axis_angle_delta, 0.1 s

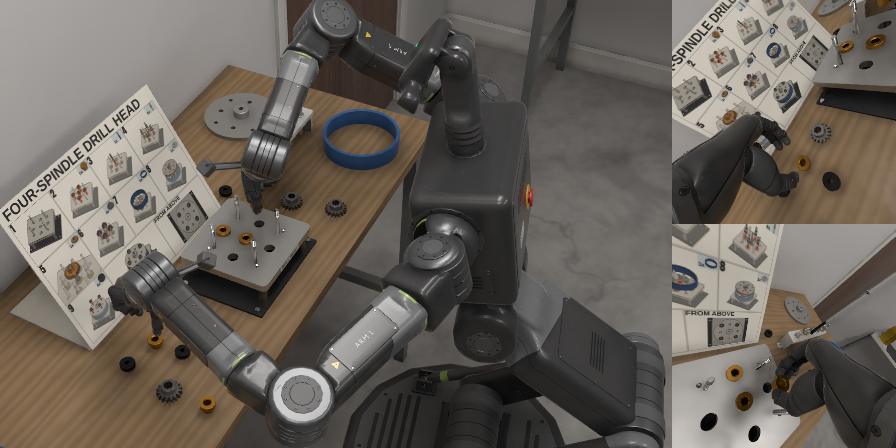R 432 23 127, 0 -1 -100, 42 -91 1, 19, tips 15 29 124, 23 61 125, 6 64 125, -10 43 56, -22 41 51. L 541 302 77, -1 0 -100, -70 71 0, 42, tips 15 -18 125, 24 -75 126, 6 -75 126, -10 -40 66, -21 -39 59. Camera -45 1357 1391, 17 -71 -68, -97 -23 0

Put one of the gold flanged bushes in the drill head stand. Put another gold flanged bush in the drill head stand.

right position: -0.1 -0.1 -2.5; rotation: 0.56 -0.47 0.68 0.2; gripper: 0.4; thumb: 0.1 2.0 -0.7; index: -0.1 -0.6 -0.2; middle: 0.0 -1.3 -0.6; ring: 0.0 0.0 0.1; little: 0.1 -0.1 0.1
left position: 0.1 0.0 -1.6; rotation: -0.42 0.04 -0.91 0.2; gripper: 4.2; thumb: 0.0 0.0 0.0; index: 0.0 0.1 0.0; middle: 0.0 0.1 0.0; ring: 0.0 -0.1 -0.1; little: 0.0 0.0 0.0
